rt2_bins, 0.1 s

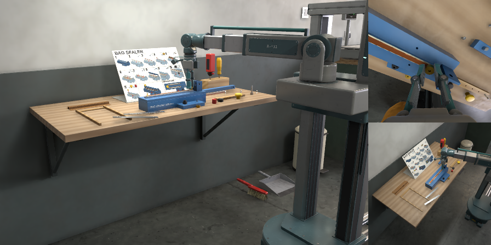R 260 -600 913, 0 0 -100, -86 -52 0, 20. Base. Camera 1324 870 1227, -55 -79 -27, -82 57 -1

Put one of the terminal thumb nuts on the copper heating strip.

0 128 128 128 128 128 128 161 128 128 128
